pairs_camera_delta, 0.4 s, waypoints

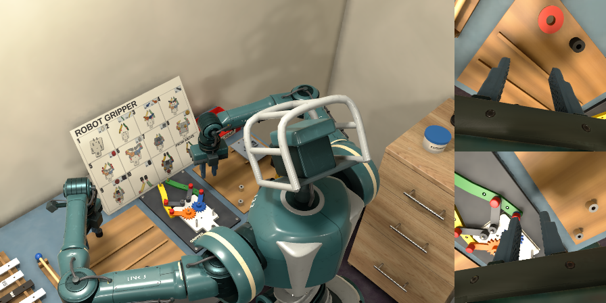R -60 69 1749, -4 70 71, 94 -22 27, 26. L -389 245 1541, -3 71 71, 30 -67 68, 52. Base. Camera 1386, 3 -70 -71

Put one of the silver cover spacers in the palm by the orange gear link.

R: position x=+88 y=+9 z=+16 rotation rx=-0.2 ry=+0.1 rz=-0.2 | L: position x=+0 y=+0 z=+0 rotation rx=+0.0 ry=-0.1 rz=+0.0 | base forward=+0 left=+0 turn_left=+0.0
